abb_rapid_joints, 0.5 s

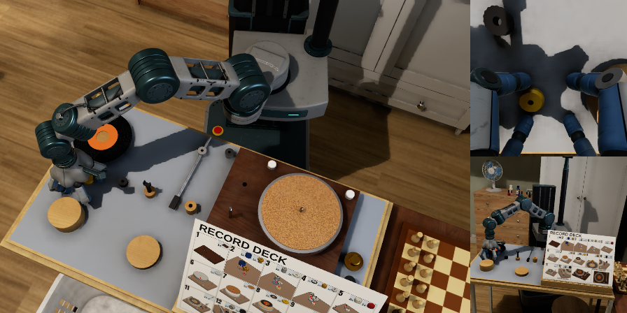R joints 21 43 50 71 0 59 0, 432 -498 790, 0 0 -100, 45 -89 0, 70, tips 0 -45 157, 44 0 157, 0 44 158, -45 0 157. Torso joints 512. Base. Camera 950 -46 2053, -45 -2 -89, -7 100 1
MoveAbsJ [21.1,42.7,49.9,70.6,-0.3,59.4,-0.3], vmax, fine, tool0;
g_MoveTo 69.6;
Set_thumb [0.0,-44.6,157.2];
Set_index [44.3,0.0,157.4];
Set_middle [0.0,44.0,157.5];
Set_ring [-44.9,0.0,157.3];
Set_torso [512.5];
Set_base [0.0,0.0,0.0];

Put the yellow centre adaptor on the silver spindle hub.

MoveAbsJ [21.2,42.7,49.0,70.5,-0.3,60.5,-0.3], vmax, fine, tool0;
g_MoveTo 69.8;
Set_thumb [0.0,-44.3,157.0];
Set_index [44.9,0.0,157.5];
Set_middle [0.0,44.4,157.8];
Set_ring [-45.1,0.0,157.4];
Set_torso [518.9];
Set_base [0.1,0.0,0.0];
